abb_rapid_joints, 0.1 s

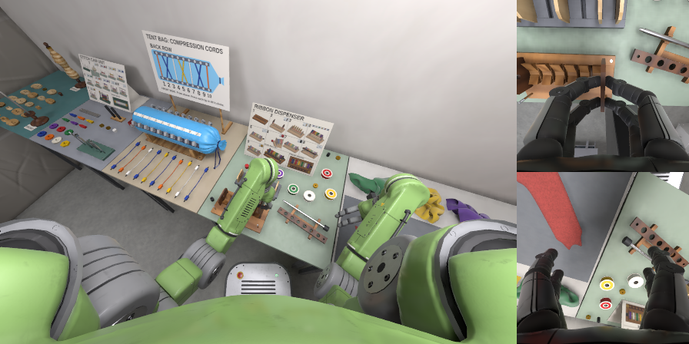R joints 40 -37 63 91 108 162 -22, 304 -386 167, 0 0 -100, 0 100 0, 126, tips 18 -74 147, 18 74 147, -18 74 147, -18 -74 147. L joints -34 -14 46 81 118 150 -139, 391 -16 132, 1 0 -100, -38 -93 0, 0, tips 18 8 145, 18 -8 144, -18 -8 144, -18 8 144. Torso joints 813. Base. Head 0 57. Camera 101 -1 826, 54 0 -84, 0 -100 0
T_ROB_R: MoveAbsJ [40.1,-37.3,63.4,91.3,107.8,161.7,-22.2], vmax, fine, tool0;
T_ROB_R: g_MoveTo 126.1;
T_ROB_R: Set_thumb [18.4,-73.8,146.7];
T_ROB_R: Set_index [18.4,73.6,146.7];
T_ROB_R: Set_middle [-18.4,73.6,146.7];
T_ROB_R: Set_ring [-18.4,-73.6,146.7];
T_ROB_L: MoveAbsJ [-34.4,-13.5,45.9,81.4,118.5,149.6,-139.4], vmax, fine, tool0;
T_ROB_L: g_MoveTo 0.0;
T_ROB_L: Set_thumb [18.4,7.6,144.6];
T_ROB_L: Set_index [18.4,-8.0,144.0];
T_ROB_L: Set_middle [-18.4,-7.7,144.0];
T_ROB_L: Set_ring [-18.4,7.8,143.7];
Set_torso [813.2];
Set_base [0.0,0.0,0.0];
Set_head [0.1,57.2];

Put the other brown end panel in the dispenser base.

T_ROB_R: MoveAbsJ [40.0,-37.2,63.3,91.4,107.9,161.7,-22.2], vmax, fine, tool0;
T_ROB_L: MoveAbsJ [-35.0,-13.9,42.2,83.6,121.3,146.4,-136.1], vmax, fine, tool0;
T_ROB_L: Set_thumb [18.4,-14.4,131.6];
T_ROB_L: Set_index [18.4,23.1,123.8];
T_ROB_L: Set_middle [-18.4,23.2,123.9];
T_ROB_L: Set_ring [-18.4,-22.0,124.8];
Set_base [0.0,-0.1,0.0];
Set_head [-0.1,57.2];
